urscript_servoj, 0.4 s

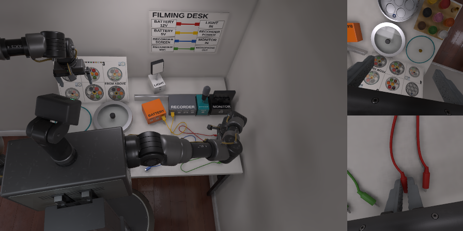R joints -7 65 -2 61 -70 -14 159, 273 -700 13, 1 5 -100, 98 -21 0, 11. L joints 131 2 -106 98 -69 39 -172, 457 10 474, 0 0 -100, 0 100 0, 110. Torso joints 940. Base. Camera -264 -221 1381, 47 -16 -87, -18 -98 8
servoj([-0.1195, 1.1389, -0.0396, 1.0560, -1.2250, -0.2447, 2.7700]) # right
rq_move(231) # right
servoj([2.2904, 0.0283, -1.8557, 1.7065, -1.2024, 0.6777, -3.0104]) # left
rq_move(0) # left
set_torso([0.940])
set_base([0.000, 0.000, 0.0000])

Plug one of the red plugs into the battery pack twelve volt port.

servoj([-0.4283, 1.1784, 0.1842, 1.2416, -1.1055, -0.1004, 2.7039]) # right
rq_move(254) # right
servoj([2.2911, 0.0302, -1.8537, 1.7108, -1.2023, 0.6766, -3.0073]) # left
set_base([0.000, 0.000, 0.0004])
